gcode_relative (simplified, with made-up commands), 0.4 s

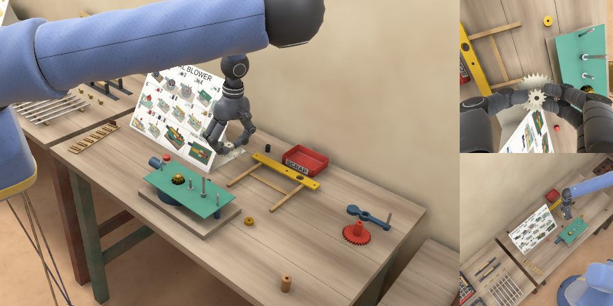R 685 -248 148, -3 0 -100, -98 18 3, 22, tips 0 -24 158, 15 20 160, -15 20 160. Base. Camera -59 -1086 889, 55 62 -56, 76 -65 4

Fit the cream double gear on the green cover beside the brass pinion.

G91 G1 X-70.4 Y5.3 Z-2.4 A0.0 B0.1 C8.9 S7.0
